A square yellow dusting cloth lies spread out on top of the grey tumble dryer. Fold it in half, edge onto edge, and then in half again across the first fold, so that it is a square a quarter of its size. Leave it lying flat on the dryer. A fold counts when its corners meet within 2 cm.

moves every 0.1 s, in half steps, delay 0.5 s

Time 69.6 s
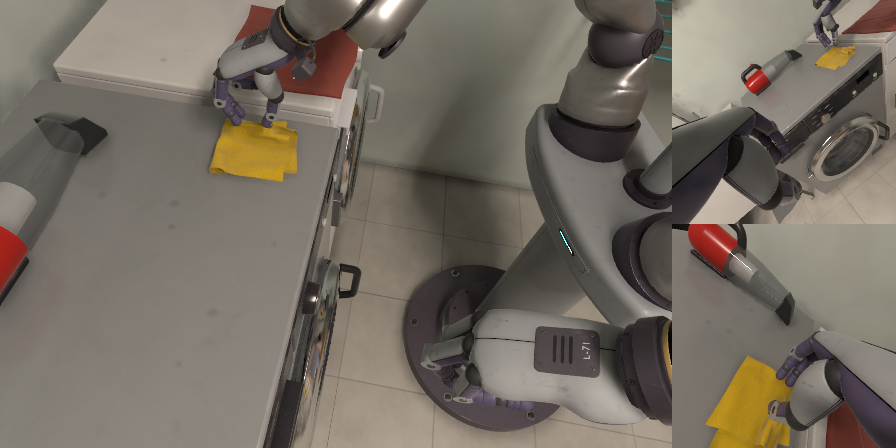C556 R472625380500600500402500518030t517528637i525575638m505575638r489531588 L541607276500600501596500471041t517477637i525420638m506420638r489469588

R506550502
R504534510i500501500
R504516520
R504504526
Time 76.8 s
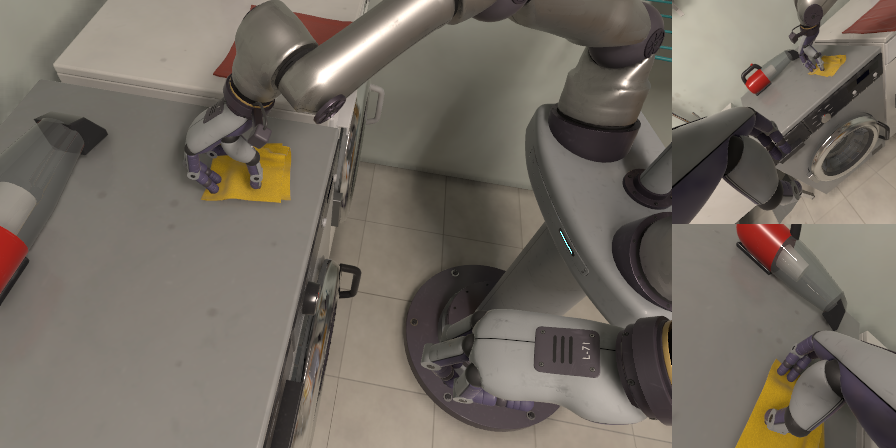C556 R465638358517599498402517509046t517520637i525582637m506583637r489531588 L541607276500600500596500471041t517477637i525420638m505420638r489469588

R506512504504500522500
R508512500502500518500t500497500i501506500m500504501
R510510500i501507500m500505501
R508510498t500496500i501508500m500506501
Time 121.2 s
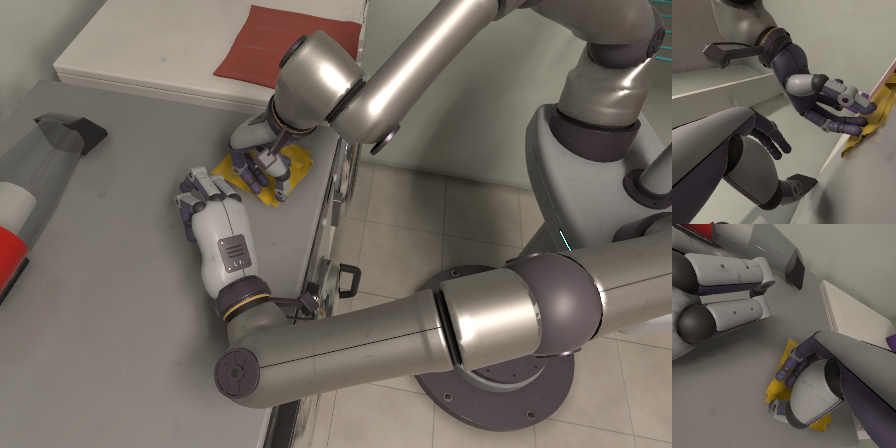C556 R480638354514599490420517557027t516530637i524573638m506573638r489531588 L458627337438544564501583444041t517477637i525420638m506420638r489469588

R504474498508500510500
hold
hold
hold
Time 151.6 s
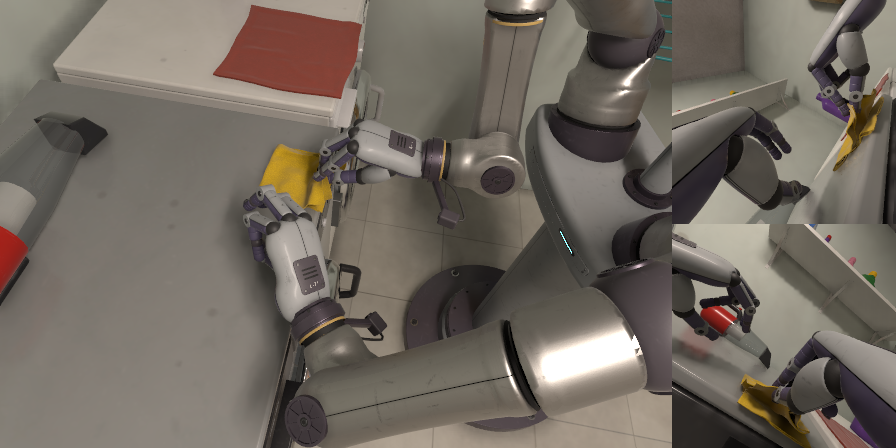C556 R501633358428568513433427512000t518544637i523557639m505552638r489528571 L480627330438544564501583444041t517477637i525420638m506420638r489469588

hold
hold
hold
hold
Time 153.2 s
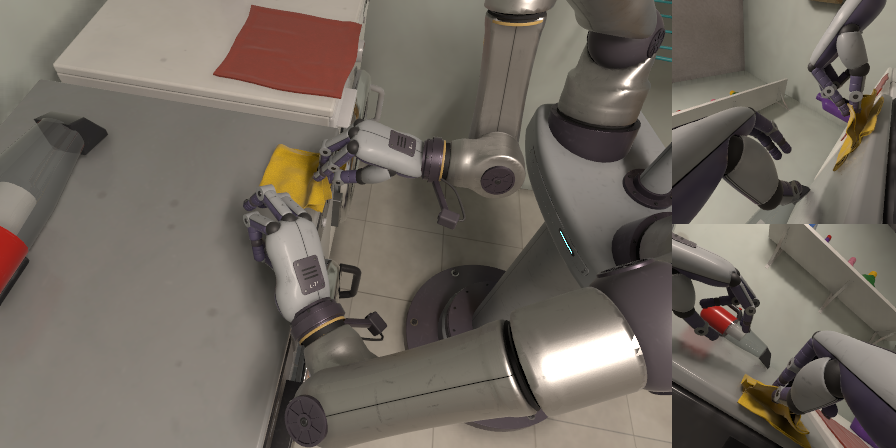C556 R501633358428568513433427512000t518544637i523557639m505552638r489528571 L480627330438544564501583444041t517477637i525420638m505420638r489469588

hold
hold
hold
hold
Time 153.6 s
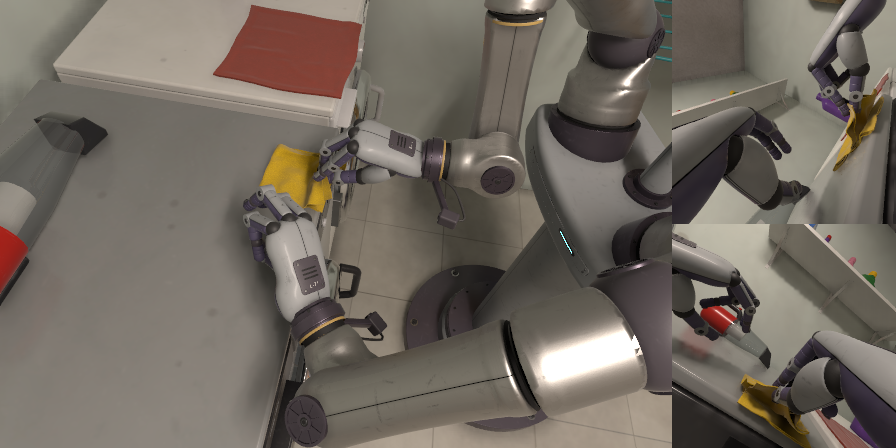C556 R501633358428568513433427512000t518544637i523557639m506552638r489528571 L480627330438544564501583444041t517477637i525420638m505420638r489469588

hold
hold
hold
hold
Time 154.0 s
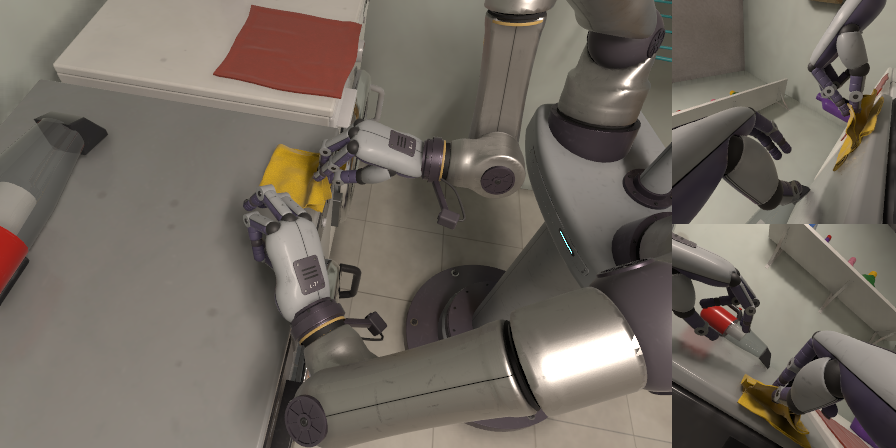C556 R501633358428568513433427512000t518544637i523557639m505552638r489528571 L480627330438544564501583444041t517477637i525420638m505420638r489469588

hold
hold
hold
hold
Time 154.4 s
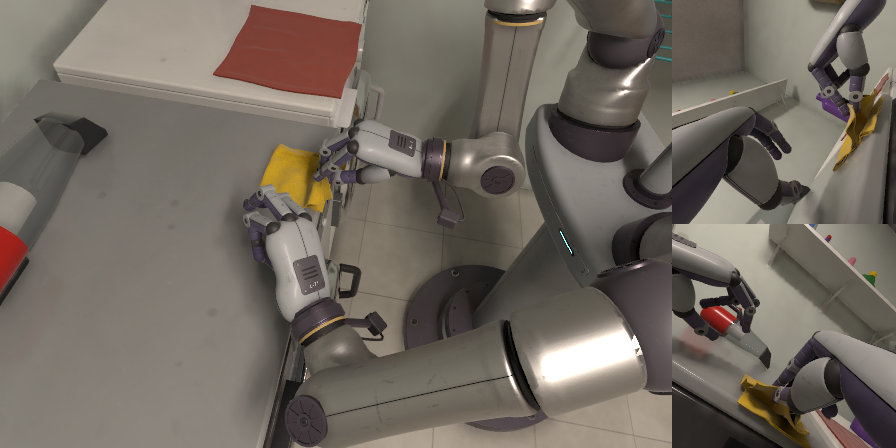C556 R501633358428568513433427512000t518544637i523557639m505552638r489528571 L480627330438544564501583444041t517477637i525420638m505420638r489469588

hold
hold
hold
hold
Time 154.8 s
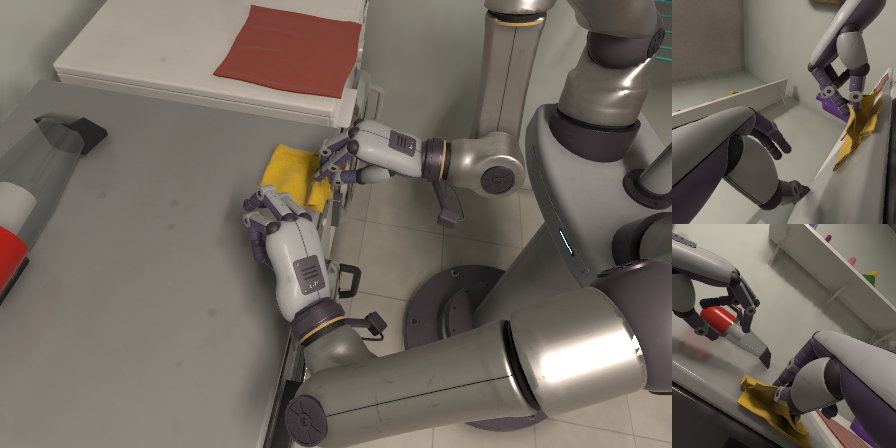C556 R501633358428568513433427512000t518544637i523557639m505552638r489528571 L480627330438544564501583444041t517477637i525420638m505420638r489469588

hold
hold
hold
hold
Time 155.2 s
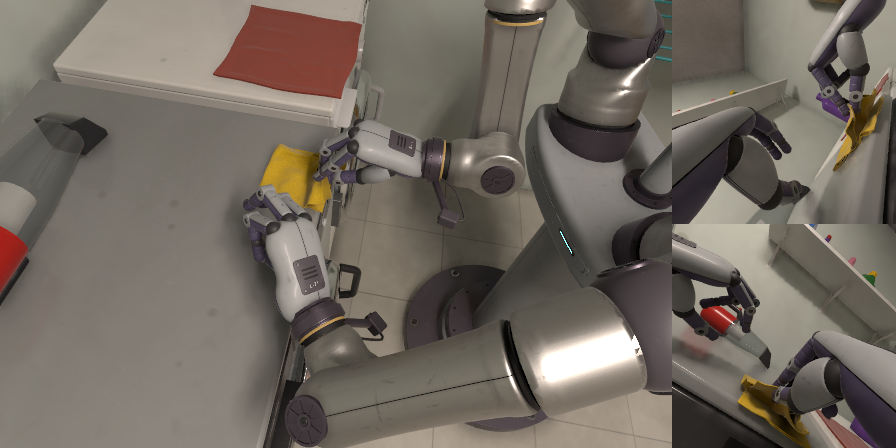C556 R501633358428568513433427512000t518544637i523557639m506552638r489528571 L480627330438544564501583444041t517477637i525420638m505420638r489469588

hold
hold
hold
hold
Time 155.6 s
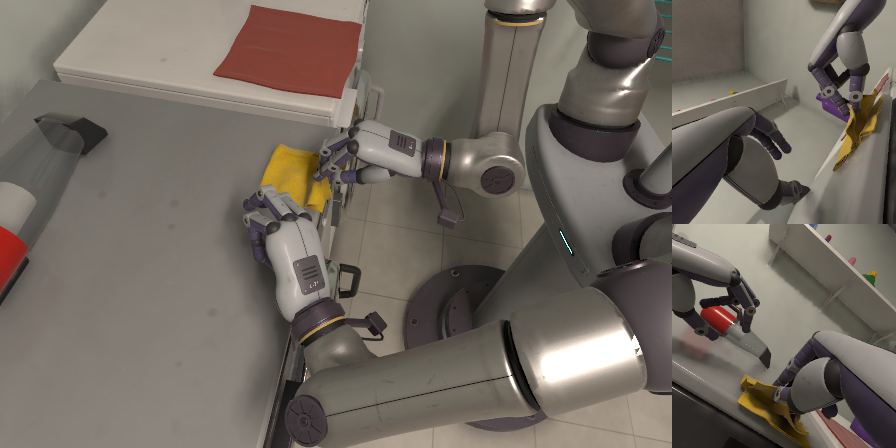C556 R501633358428568513433427512000t518544637i523557639m505552638r489528571 L480627330438544564501583444041t517477637i525420638m505420638r489469588

hold
hold
hold
hold
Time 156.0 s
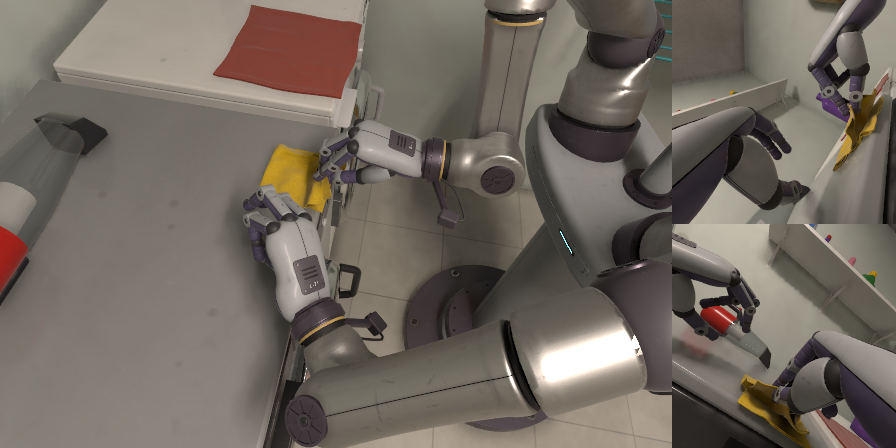C556 R501633358428568513433427512000t518544637i523557639m506552638r489528571 L480627330438544564501583444041t517477637i525420638m506420638r489469588

hold
hold
hold
hold
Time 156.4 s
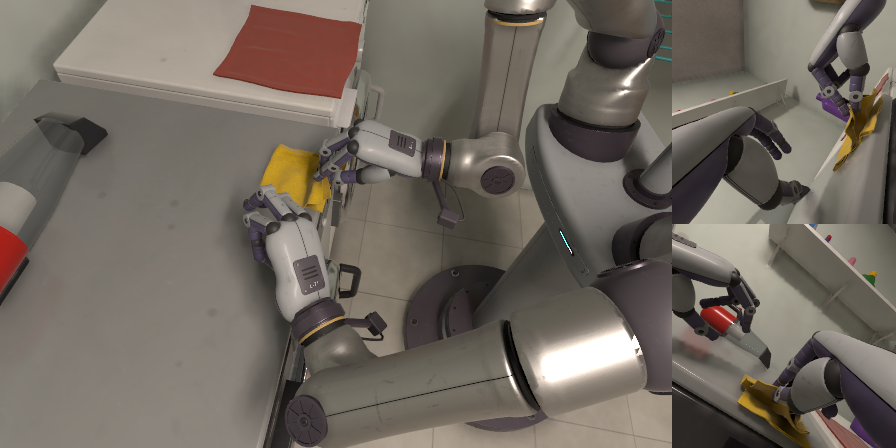C556 R501633358428568513433427512000t518544637i523557639m505552638r489528571 L480627330438544564501583444041t517477637i525420638m505420638r489469588

hold
hold
hold
hold
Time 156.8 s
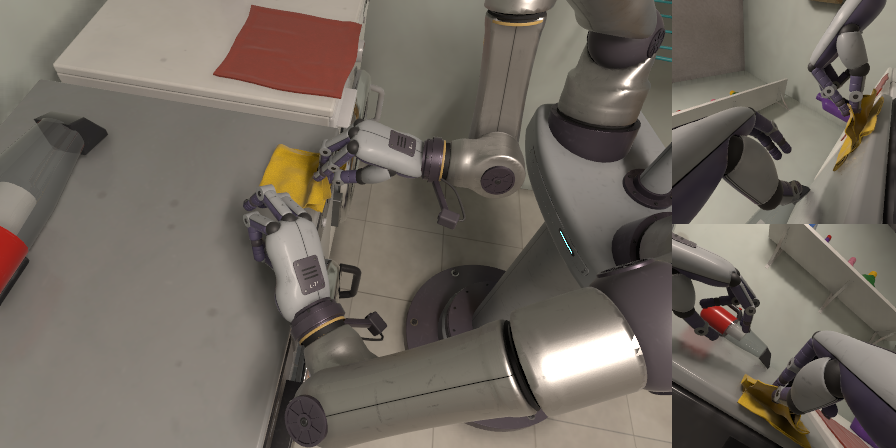C556 R501633358428568513433427512000t518544637i523557639m505552638r489528571 L480627330438544564501583444041t517477637i525420638m506420638r489469588

hold
hold
hold
hold
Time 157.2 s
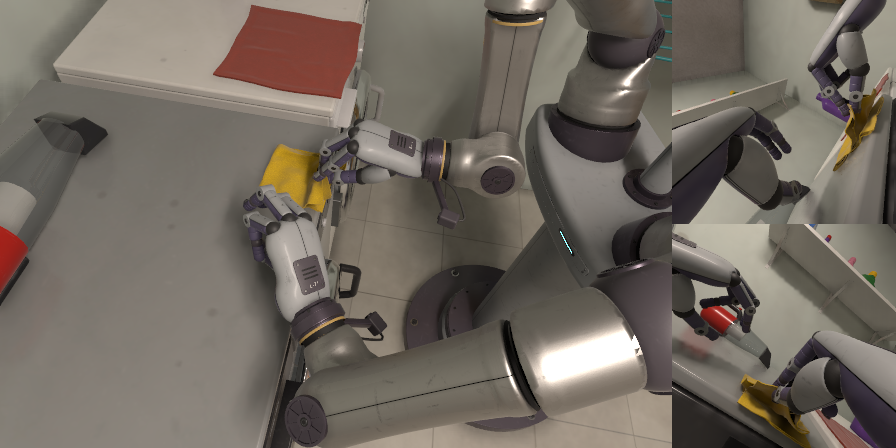C556 R501633358428568513433427512000t518544637i523557639m505552638r489528571 L480627330438544564501583444041t517477637i525420638m506420638r489469588

hold
hold
hold
hold
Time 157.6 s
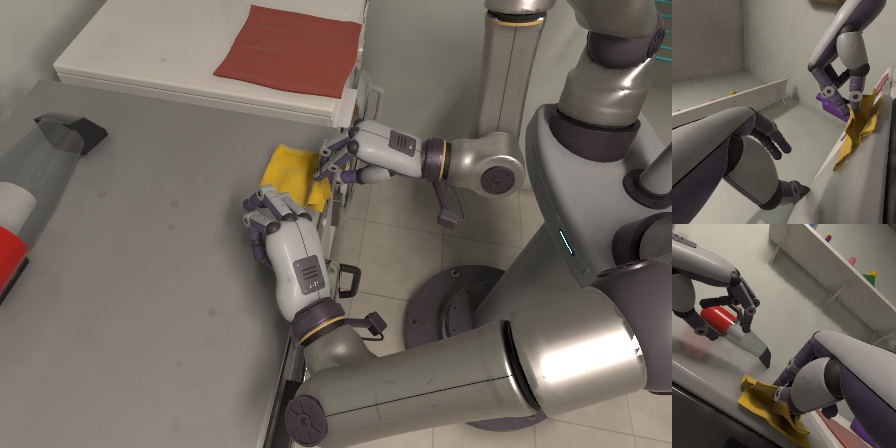C556 R501633358428568513433427512000t518544637i523557639m506552638r489528571 L480627330438544564501583444041t517477637i525420638m505420638r489469588

hold
hold
hold
hold
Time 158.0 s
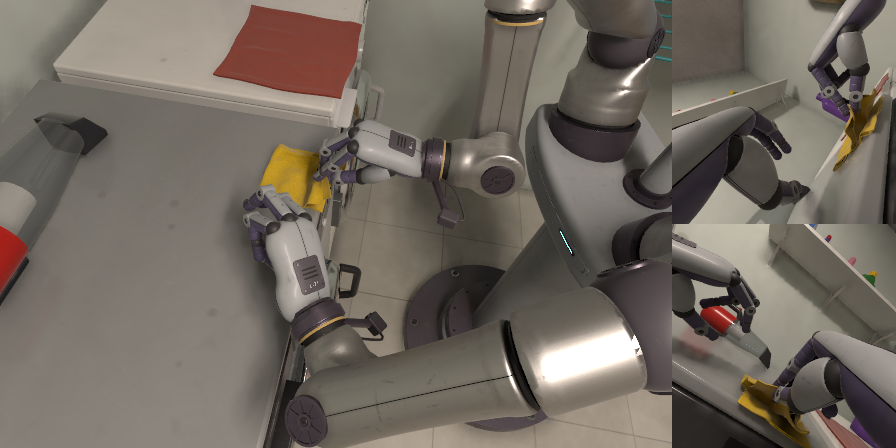C556 R501633358428568513433427512000t518544637i523557639m505552638r489528571 L480627330438544564501583444041t517477637i525420638m506420638r489469588

hold
hold
hold
hold
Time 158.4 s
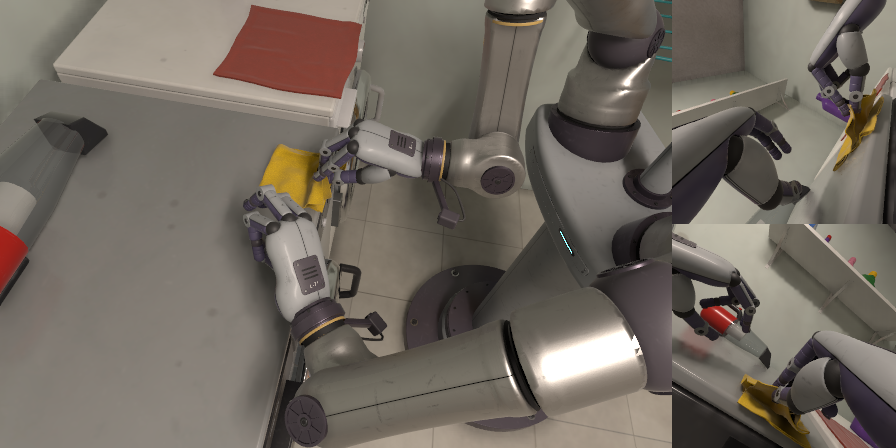C556 R501633358428568513433427512000t518544637i523557639m505552638r489528571 L480627330438544564501583444041t517477637i525420638m505420638r489469588

hold
hold
hold
hold
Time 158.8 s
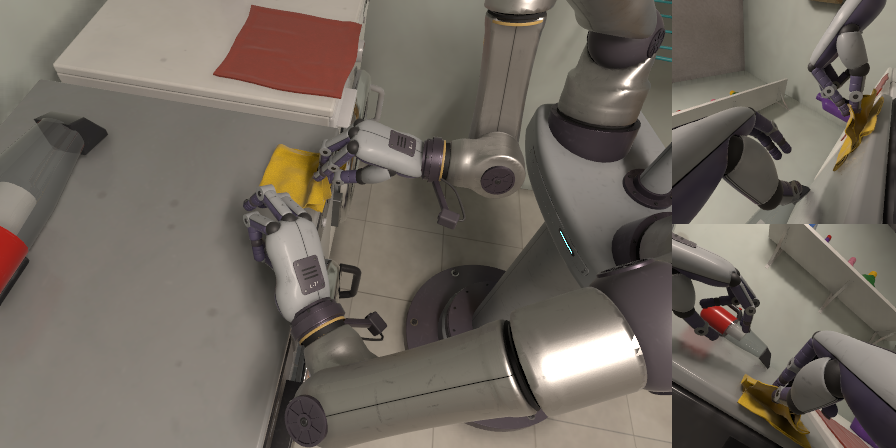C556 R501633358428568513433427512000t518544637i523557639m505552638r489528571 L480627330438544564501583444041t517477637i525420638m505420638r489469588

hold
hold
hold
hold
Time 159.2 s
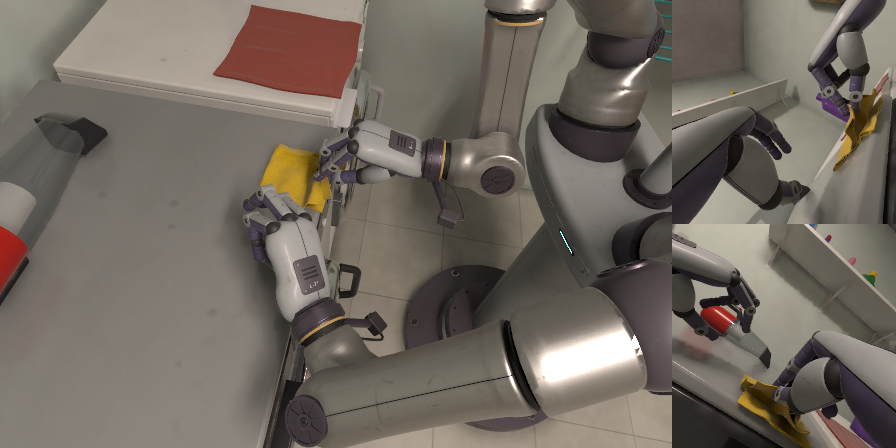C556 R501633358428568513433427512000t518544637i523557639m506552638r489528571 L480627330438544564501583444041t517477637i525420638m506420638r489469588

hold
hold
hold
hold
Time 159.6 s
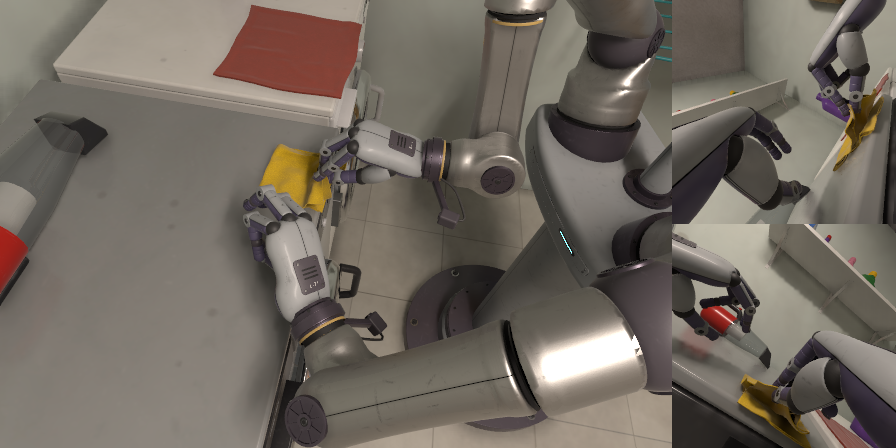C556 R501633358428568513433427512000t518544637i523557639m506552638r489528571 L480627330438544564501583444041t517477637i525420638m505420638r489469588

hold
hold
hold
hold
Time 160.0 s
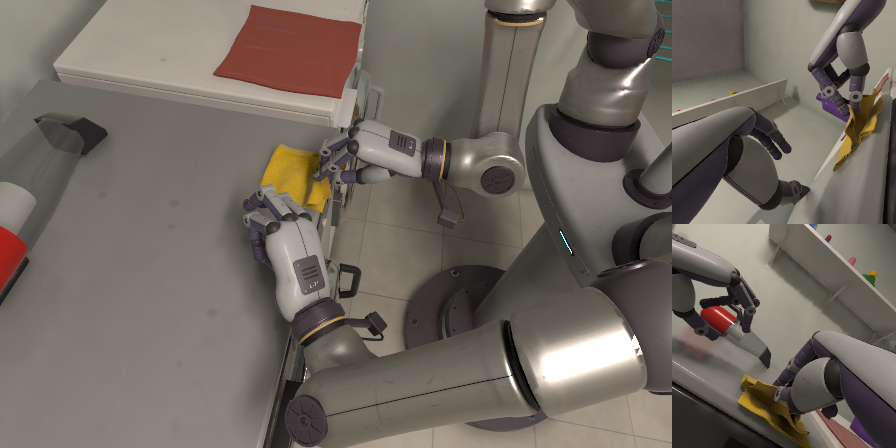C556 R501633358428568513433427512000t518544637i523557639m506552638r489528571 L480627330438544564501583444041t517477637i525420638m506420638r489469588

hold
hold
hold
hold
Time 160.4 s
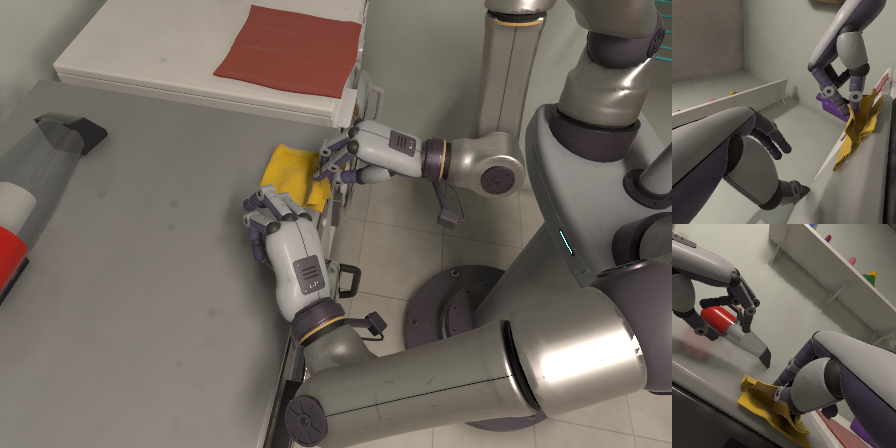C556 R501633358428568513433427512000t518544637i523557639m505552638r489528571 L480627330438544564501583444041t517477637i525420638m505420638r489469588

hold
hold
hold
hold
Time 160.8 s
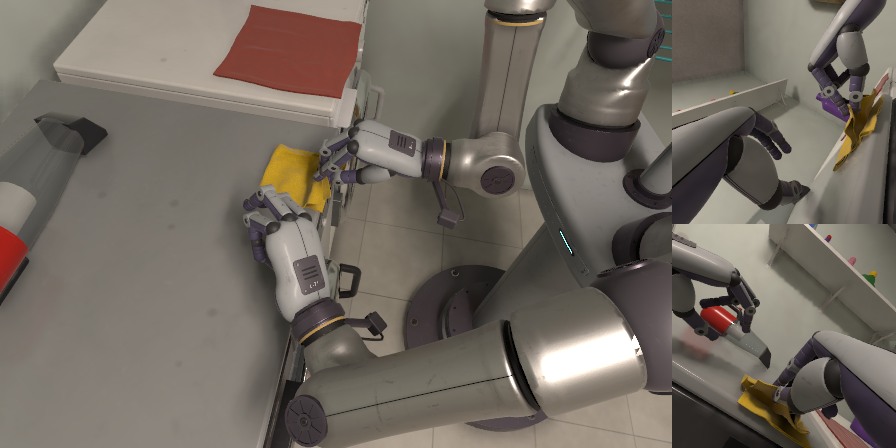C556 R501633358428568513433427512000t518544637i523557639m506552638r489528571 L480627330438544564501583444041t517477637i525420638m505420638r489469588

hold
hold
hold
hold
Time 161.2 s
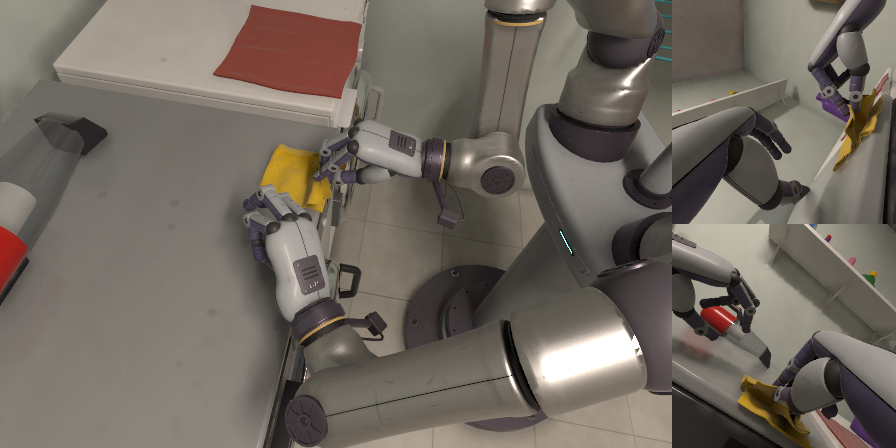C556 R501633358428568513433427512000t518544637i523557639m505552638r489528571 L480627330438544564501583444041t517477637i525420638m506420638r489469588

hold
hold
hold
hold
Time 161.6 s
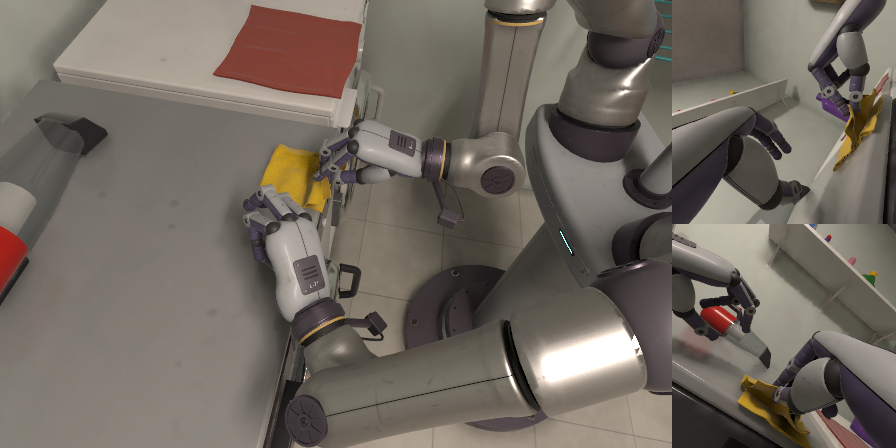C556 R501633358428568513433427512000t518544637i523557639m505552638r489528571 L480627330438544564501583444041t517477637i525420638m505420638r489469588

hold
hold
hold
hold
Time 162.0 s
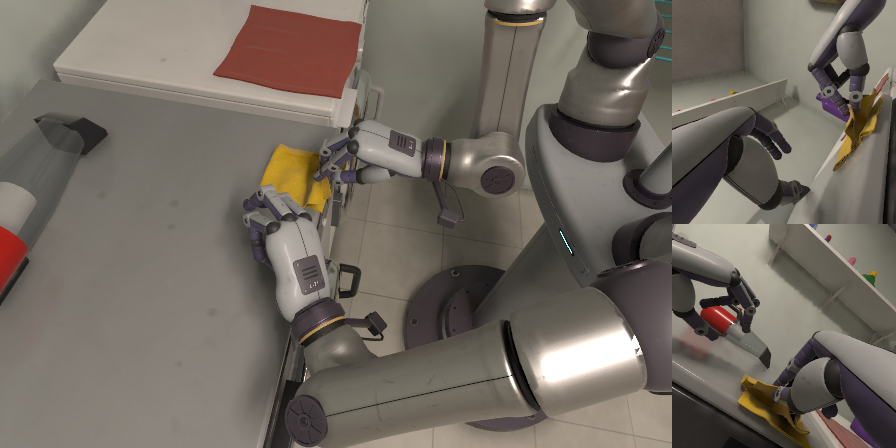C556 R501633358428568513433427512000t518544637i523557639m505552638r489528571 L480627330438544564501583444041t517477637i525420638m505420638r489469588

hold
hold
hold
hold
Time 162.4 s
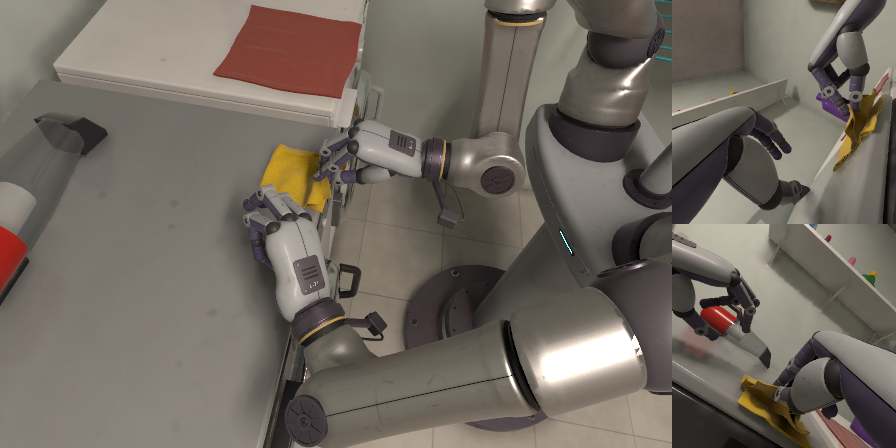C556 R501633358428568513433427512000t518544637i523557639m506552638r489528571 L480627330438544564501583444041t517477637i525420638m506420638r489469588

hold
hold
hold
hold
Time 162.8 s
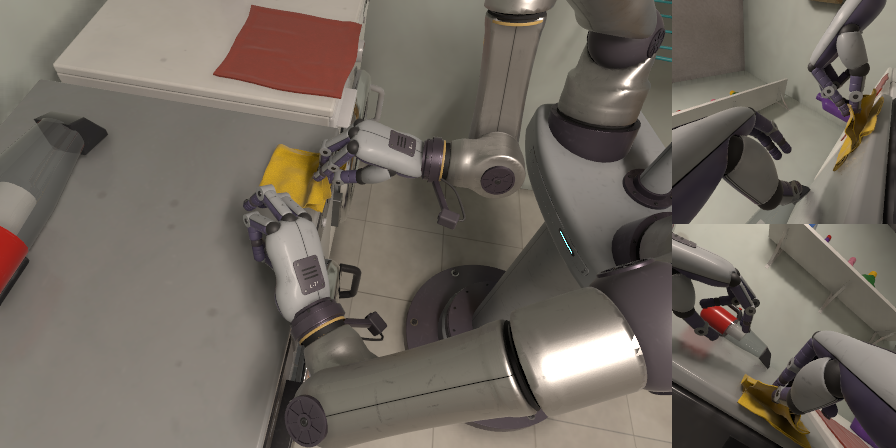C556 R501633358428568513433427512000t518544637i523557639m505552638r489528571 L480627330438544564501583444041t517477637i525420638m505420638r489469588

hold
hold
hold
hold
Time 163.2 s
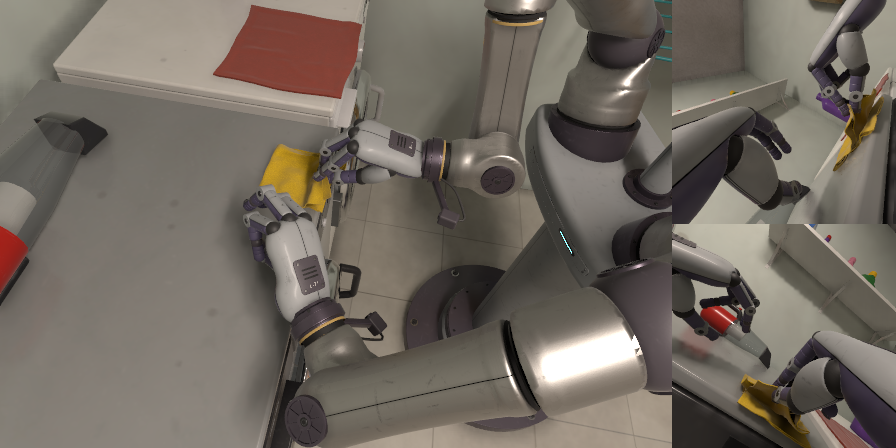C556 R501633358428568513433427512000t518544637i523557639m505552638r489528571 L480627330438544564501583444041t517477637i525420638m505420638r489469588

hold
hold
hold
hold
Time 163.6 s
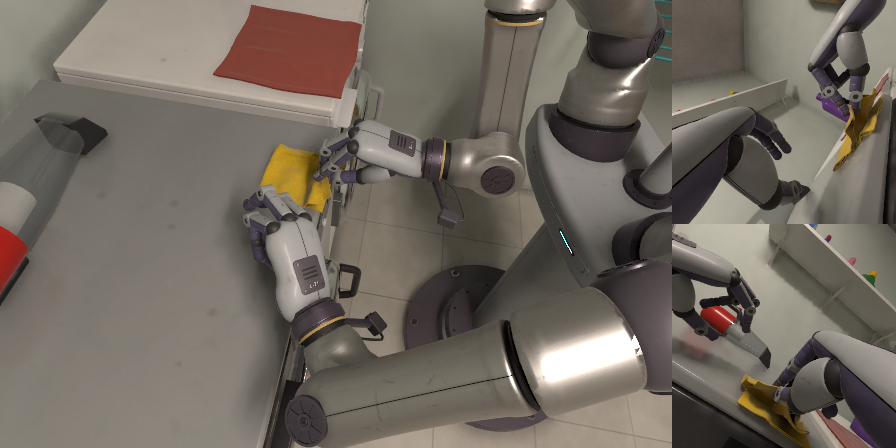C556 R501633358428568513433427512000t518544637i523557639m506552638r489528571 L480627330438544564501583444041t517477637i525420638m506420638r489469588

hold
hold
hold
hold
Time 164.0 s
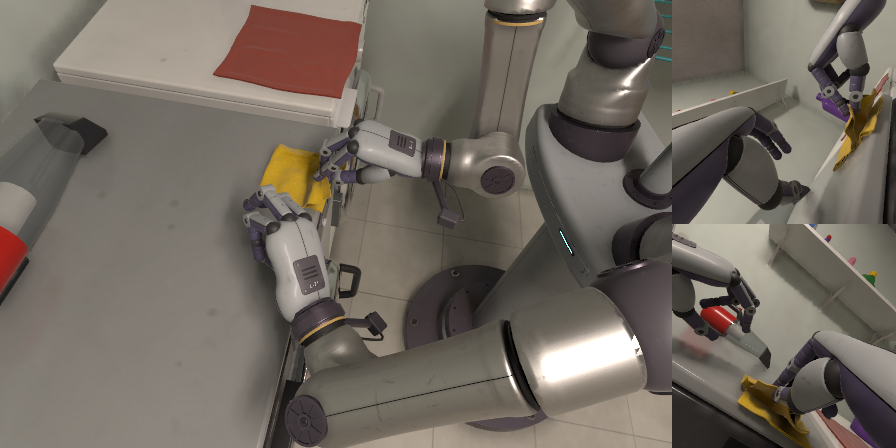C556 R501633358428568513433427512000t518544637i523557639m506552638r489528571 L480627330438544564501583444041t517477637i525420638m506420638r489469588

hold
R490478502498502494500
R478458504496504486500
R466450506496506478500
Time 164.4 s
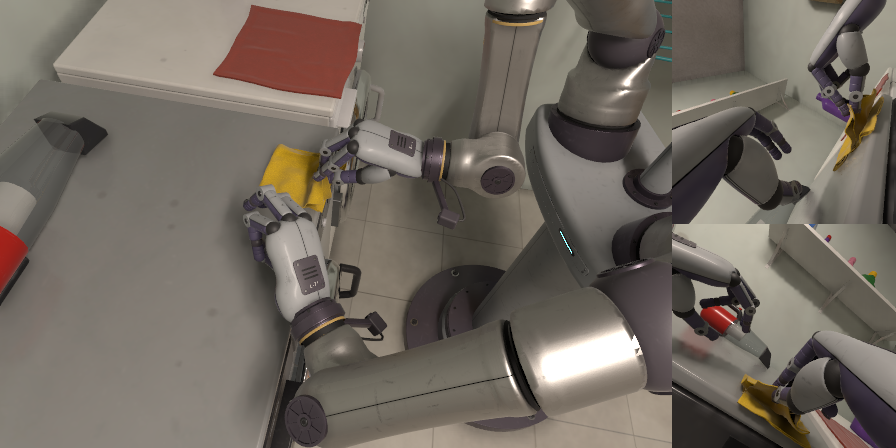C556 R501633358428568513433427512000t518544637i523557639m506552638r489528571 L480627330438544564501583444041t517477637i525420638m505420638r489469588

R458452510494508472500
R452452514492508466500
R448458516490506464500
R444466515490504464500
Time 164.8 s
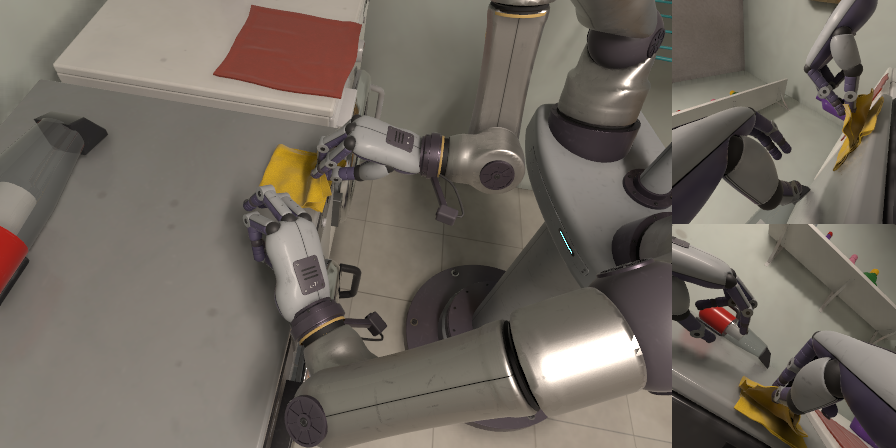C556 R499629359431571513430430514000t518544637i523557639m505552638r489528571 L480627330438544564501583444041t517477637i525420638m506420638r489469588

R442474517490504466500
R440482517490504468500
R444490515492504470500
R464496508494502482500
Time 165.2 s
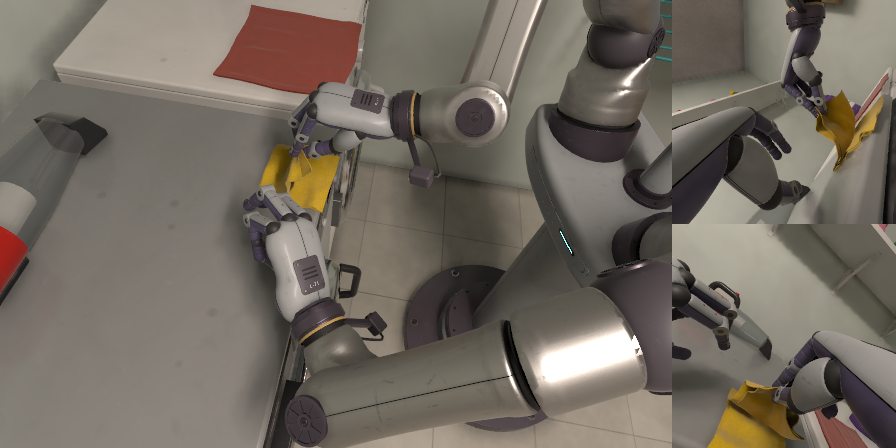C556 R490620361451586513416450521000t518544637i523557639m505552638r489528571 L480627330438544564501583444041t517477637i525420638m505420638r489469588

R490498502
hold
hold
hold
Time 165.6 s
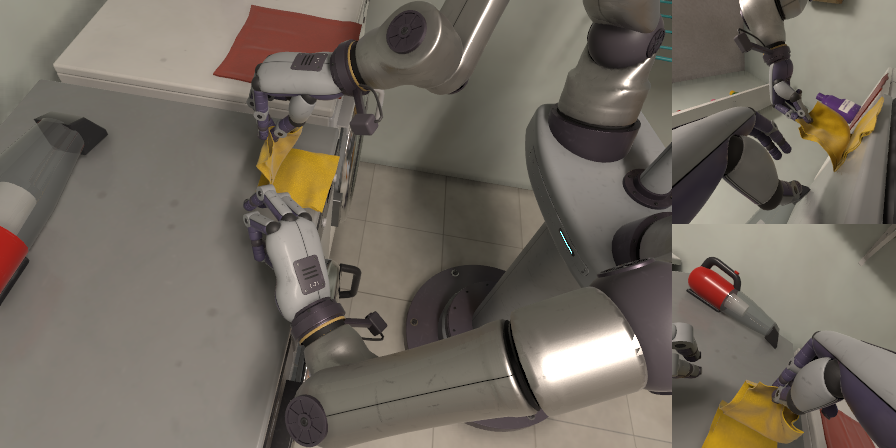C556 R478616365475596508407474527000t518544637i523557639m506552638r489528571 L480627330438544564501583444041t517477637i525420638m506420638r489469588

hold
hold
hold
hold
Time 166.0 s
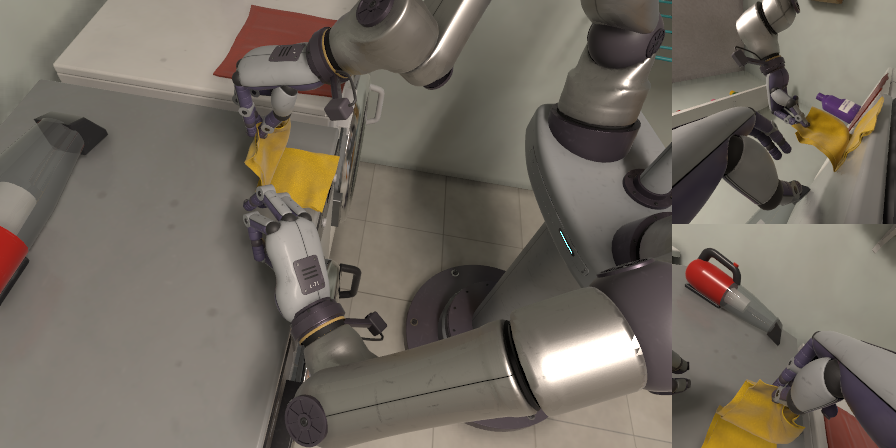C556 R476616365477597507407476527000t518544637i523557639m506552638r489528571 L480627330438544564501583444041t517477637i525420638m506420638r489469588

hold
R470502508498500494500
R438504517496500488500
R424514523498500490500
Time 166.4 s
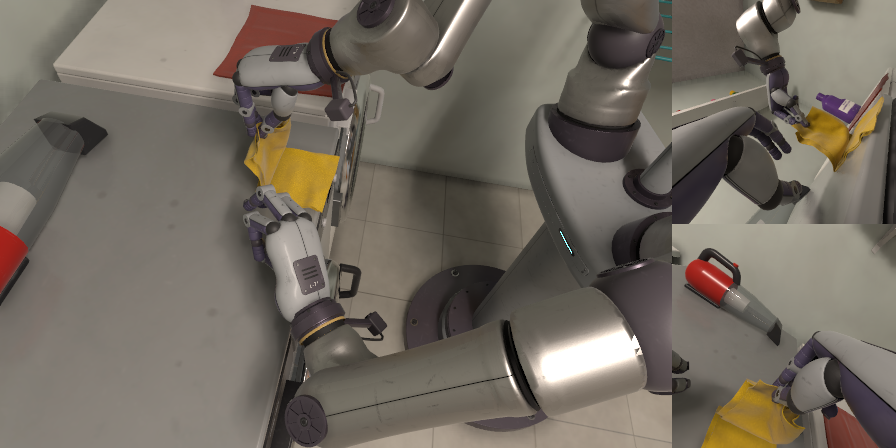C556 R476616365476597507407475527000t518544637i523557639m505552638r489528571 L480627330438544564501583444041t517477637i525420638m505420638r489469588

R428520519498500494500
R432530519
R434536519
R440542517
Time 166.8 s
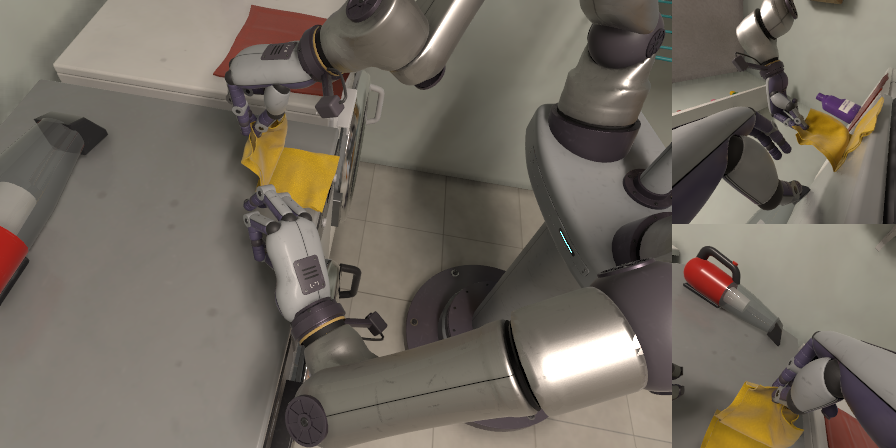C556 R470616367481598506406480528000t518544637i523557639m505552638r489528571 L480627330438544564501583444041t517477637i525420638m505420638r489469588

R448544514
R456542512
R464538510
R478522506
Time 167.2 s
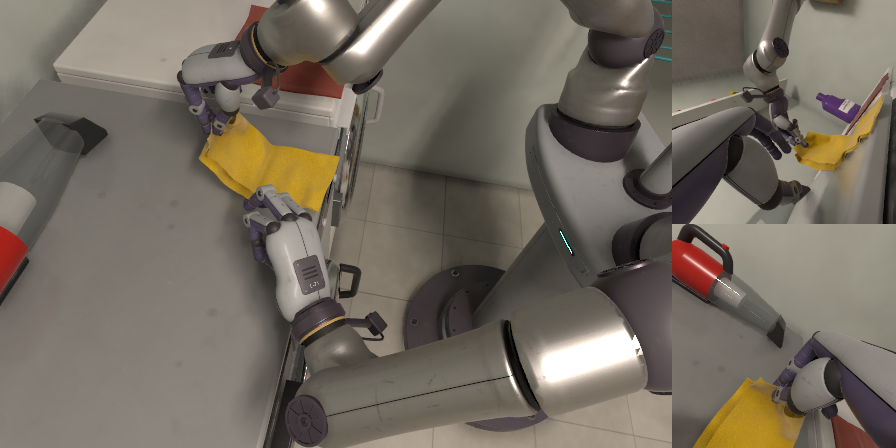C556 R455623372484599505405483528000t518544637i523557639m506552638r489527571 L480627330438544564501583444041t517477637i525420638m505420638r489469588

R492508502
hold
hold
hold
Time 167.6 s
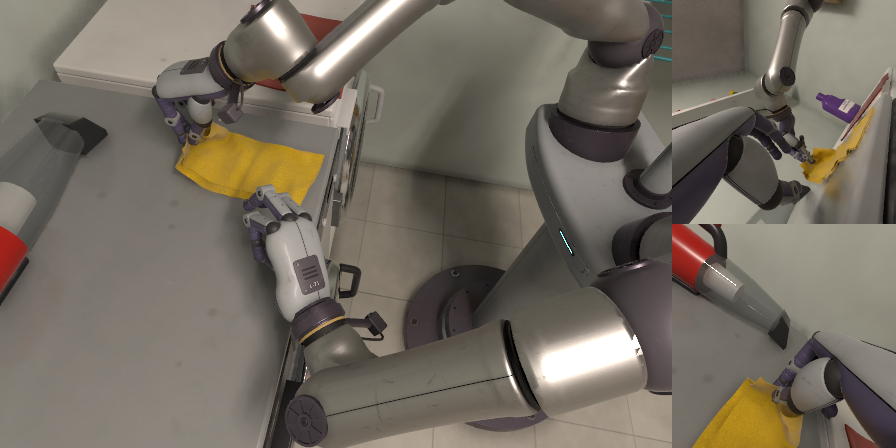C556 R446631374484599505405483528000t518544637i523557639m505552638r489528571 L480627330438544564501583444041t517477637i525420638m505420638r489469588

hold
R498500500500500502500t504540479
R494502502502500504500t503536482i498479490m500484489r500500502
R490502504502500506500t501517492i499492496m500497495r500501509
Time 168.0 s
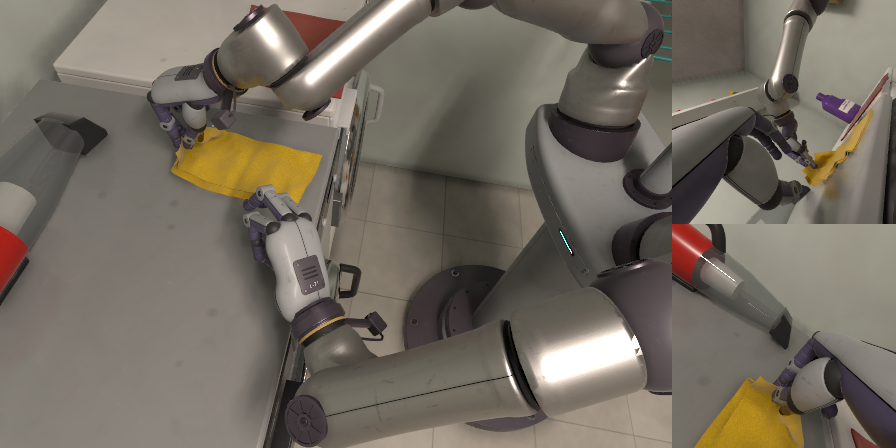C556 R445633374484599505406483528000t518544637i523557639m505552638r489527571 L480627330438544564501583444041t517477637i525420638m506420638r489469588

R486502504502500508500t499505499i500498499m500503499r500501510
R484502504502500510500t499495500i501508500m500511500r500502510
R482504504502500508500t498498500i500502499m500507501r500503510
R484504506502500506500t498492499i501507498m500511500
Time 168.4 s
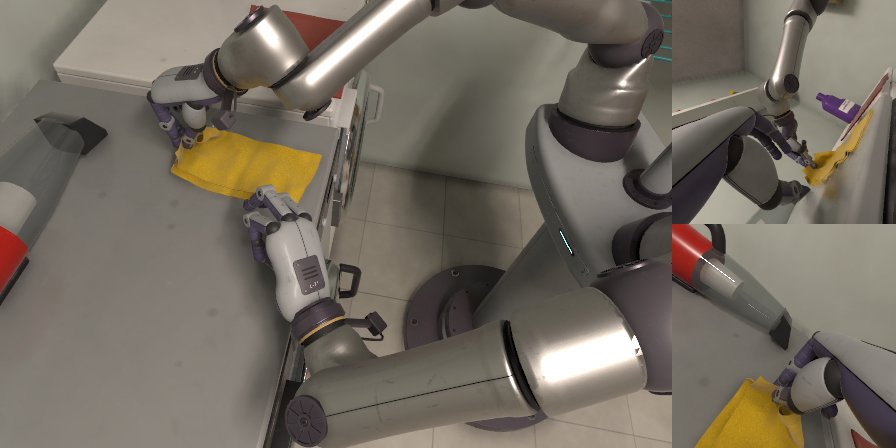C556 R444633375482598505406482528000t518544637i523557639m505552638r489527571 L480627330438544564501583444041t517477637i525420638m505420638r489469588

R486504504502500506500t499489500i501509499m500510500r500501504
Rt500485500i501513500m500513500
Rt501488500i501511500m500510500
hold
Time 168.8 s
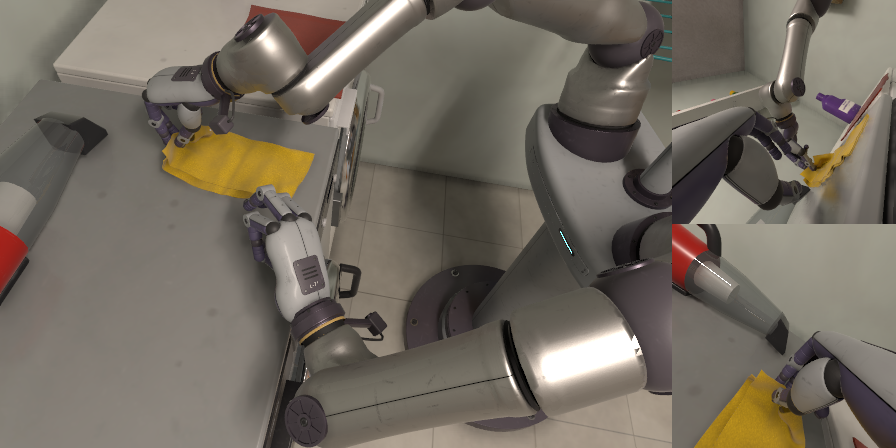C556 R440633376476597507407475528003t517542637i523563639m506561638r489530584 L480627330438544564501583444041t517477637i525420638m506420638r489469588

hold
hold
R506486510498496492500t500503500i500499500m500497500
R514472522496494482500i500500501m500498499
